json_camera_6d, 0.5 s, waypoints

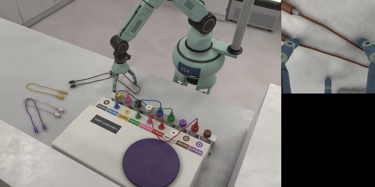R -106 -62 1504, -1 71 70, 56 59 -59, 134, tips 0 -75 147, 66 38 147, -65 37 147. Base. Camera 1027, 1 -71 -70
{"arm": {"position": [-0.106, -0.062, 1.504], "rotation": [0.831, -0.384, 0.401, 0.556, 0.586, -0.590], "gripper": 0.134, "thumb": [0.000, -0.075, 0.147], "index": [0.066, 0.038, 0.147], "middle": [-0.065, 0.037, 0.147]}, "base": [0.000, 0.000, 0.000]}

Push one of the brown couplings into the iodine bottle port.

{"arm": {"position": [-0.112, -0.060, 1.502], "rotation": [0.831, -0.384, 0.403, 0.557, 0.584, -0.590], "gripper": 0.135, "thumb": [0.000, -0.076, 0.146], "index": [0.065, 0.038, 0.146], "middle": [-0.065, 0.038, 0.147]}, "base": [0.000, 0.000, 0.000]}
